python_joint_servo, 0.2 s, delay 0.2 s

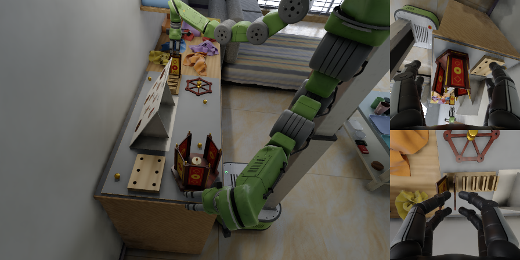R joints 30 39 20 45 132 132 14, 582 -485 1004, 1 0 -100, 4 100 0, 13, tips 19 -15 147, 18 15 147, -18 15 147, -18 -15 147. L joints 53 -10 82 27 137 158 -100, 383 435 1006, 11 -48 -87, 97 23 0, 126, tips 18 74 147, 18 -74 147, -18 -74 147, -18 74 147. Torso joints 812. Base. Camera 475 736 1645, -4 -68 -74, -100 -3 8
right.servo_j([0.526, 0.689, 0.356, 0.784, 2.308, 2.299, 0.244])
right.gripper.move(0.013)
right.move_thumb(0.019, -0.015, 0.147)
right.move_index(0.018, 0.015, 0.147)
right.move_middle(-0.018, 0.015, 0.147)
right.move_ring(-0.018, -0.015, 0.147)
left.servo_j([0.922, -0.167, 1.423, 0.467, 2.386, 2.755, -1.750])
left.gripper.move(0.126)
left.move_thumb(0.018, 0.074, 0.147)
left.move_index(0.018, -0.074, 0.147)
left.move_middle(-0.018, -0.074, 0.147)
left.move_ring(-0.018, 0.074, 0.147)
torso.move(0.812)
base.move(0.000, 0.000, 0.000)

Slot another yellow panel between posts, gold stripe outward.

right.servo_j([0.522, 0.689, 0.351, 0.785, 2.312, 2.292, 0.251])
right.gripper.move(0.014)
right.move_middle(-0.018, 0.016, 0.147)
right.move_ring(-0.018, -0.015, 0.146)
